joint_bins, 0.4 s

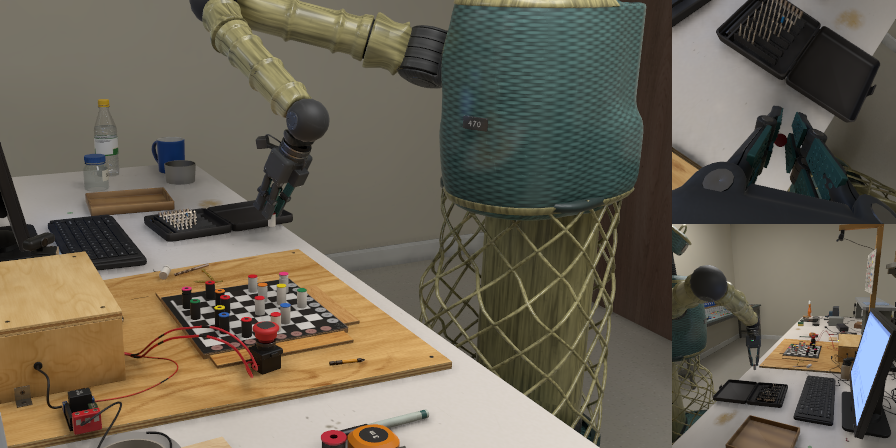R joints 115 51 47 135 -100 -93 -10, 511 -314 70, -1 -50 -87, -100 1 0, 16. Torso joints 629. Camera 1755 967 562, -72 -63 -29, -66 75 1

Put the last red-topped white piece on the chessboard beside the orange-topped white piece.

133 123 131 125 132 128 117 25 128
